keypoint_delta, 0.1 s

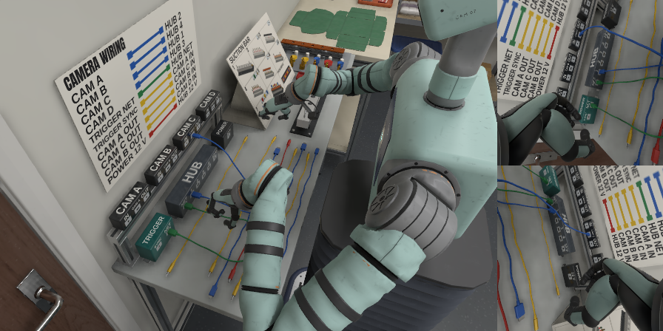R 80 654 834, 0 93 36, -100 -1 0, 13, tips 14 21 90, 14 58 92, 5 37 62. L -65 657 452, -24 93 -27, 76 1 -65, 10, tips 14 -23 90, 15 -56 91, 6 -36 63. Base. Camera 829, 0 72 70, 100 0 0

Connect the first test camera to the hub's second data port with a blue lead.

R491508506499500499508500500t500500500i500500500m500500500 L487507498506499496498499501t500499500i500500500m500500499
